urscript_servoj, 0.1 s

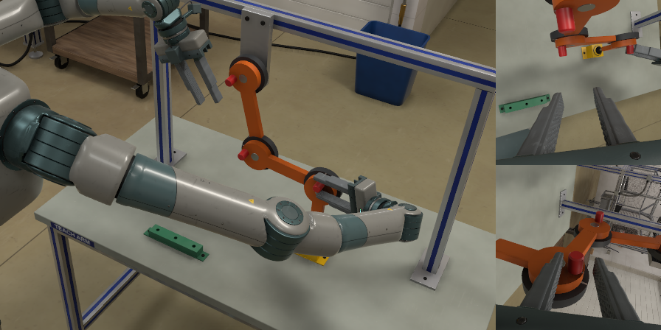R joints 44 60 -46 37 -31 94 157, 606 -553 264, 34 91 -24, 0 26 97, 44. L joints 92 -4 -76 90 -98 80 95, 543 -258 456, 13 -42 -90, 0 -91 42, 44. Torso joints 830. Camera -594 -971 1299, 70 37 -61, 49 -87 4
servoj([0.7632, 1.0437, -0.8007, 0.6439, -0.5378, 1.6490, 2.7390]) # right
rq_move(168) # right
servoj([1.6021, -0.0612, -1.3184, 1.5764, -1.7062, 1.3946, 1.6636]) # left
rq_move(168) # left
set_torso([0.830])

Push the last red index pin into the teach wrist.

servoj([0.7272, 1.0769, -0.7897, 0.6771, -0.5152, 1.6489, 2.7340]) # right
